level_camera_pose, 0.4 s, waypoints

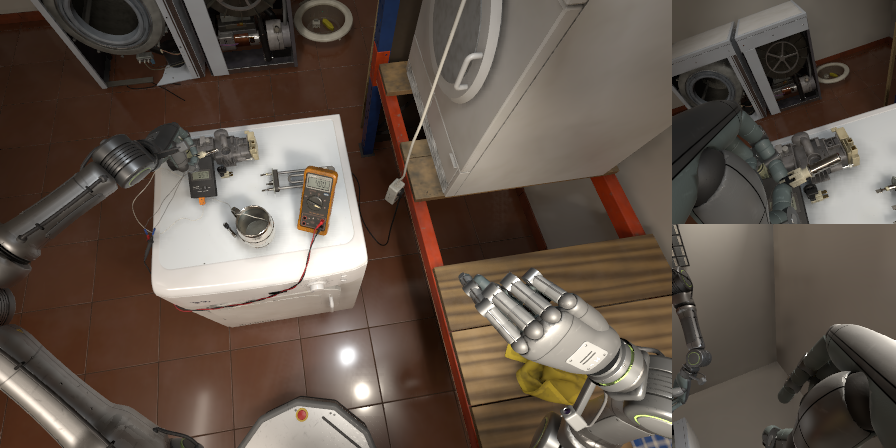R 196 486 111, -54 36 76, -68 -72 -13, 14, tips 18 33 148, 18 79 149, 7 52 88, -12 48 78, -25 47 71. L -339 770 489, 27 96 9, 29 1 -96, 0, tips 20 -45 127, 22 -65 129, 8 -53 75, -12 -51 67, -26 -50 61. Camera 965, 1 93 38, 100 -1 0
R549622278446536576432428487014t500500500i500500500m500500500r500500500l500500500 L415693372527596509529501404000t500500500i500500500m500500500r500500500l500500500

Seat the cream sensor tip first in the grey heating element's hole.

R549622278446536576432428486014i500499500l500500499 L414692373528596510529502404001t503483490i504518489m500501501
